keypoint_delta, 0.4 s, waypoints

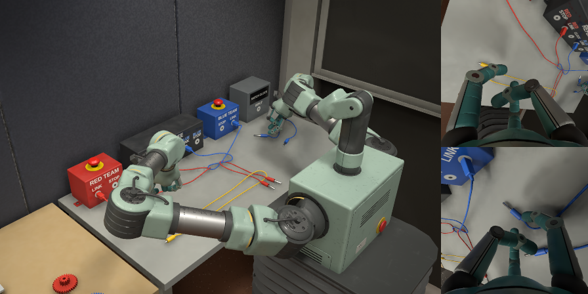R 208 979 1738, -51 86 4, 86 51 -8, 33, tips 0 28 102, 20 11 146, -19 11 146. L -172 862 1166, -15 87 48, -25 -50 83, 34, tips 0 -29 102, 20 -11 147, -19 -11 147. Base. Camera 1027, 0 53 85, 100 -1 0

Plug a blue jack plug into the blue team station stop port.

R484529501503503501496499502t500500500i500500500m500500500 L500500500501502496499498504t500500500i500500500m500500500 B500500500
